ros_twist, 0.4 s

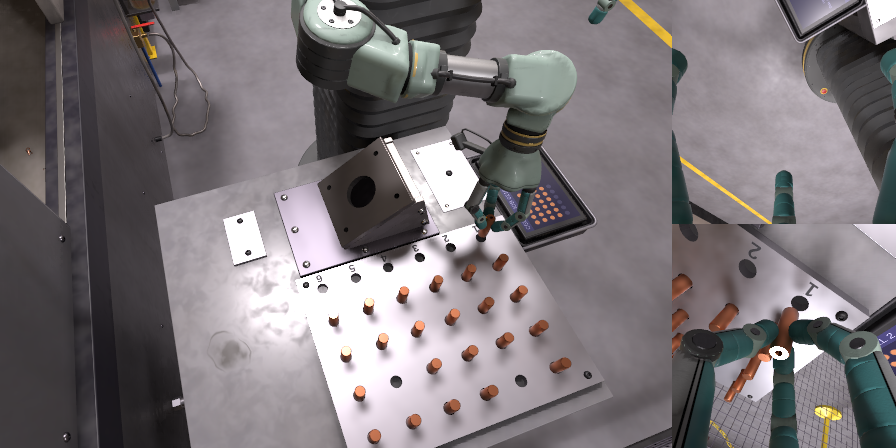R 592 -46 72, 28 -16 -95, 2 99 -16, 10, tips 0 -14 146, 11 6 146, -11 6 146. L 451 202 322, 0 0 -100, 0 -100 0, 142, tips 0 82 147, 71 -41 147, -71 -41 147. Camera 862 -403 705, -48 15 -87, 32 95 -1

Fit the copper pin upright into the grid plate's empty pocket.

right_twist: {linear: {x: 0.002, y: 0.003, z: -0.015}, angular: {x: 0.08, y: 0.08, z: 0.00}}
right_gripper: {position: 0.000}
right_thumb: {thumb_x: 0.000, thumb_y: 0.000, thumb_z: 0.000}
right_index: {index_x: 0.000, index_y: 0.000, index_z: 0.000}
right_middle: {middle_x: 0.000, middle_y: 0.000, middle_z: 0.000}
left_twist: {linear: {x: 0.000, y: 0.000, z: 0.000}, angular: {x: 0.00, y: 0.00, z: 0.00}}
left_gripper: {position: 0.142}
left_thumb: {thumb_x: 0.000, thumb_y: 0.000, thumb_z: 0.000}
left_index: {index_x: 0.000, index_y: 0.000, index_z: 0.000}
left_middle: {middle_x: 0.000, middle_y: 0.000, middle_z: 0.000}
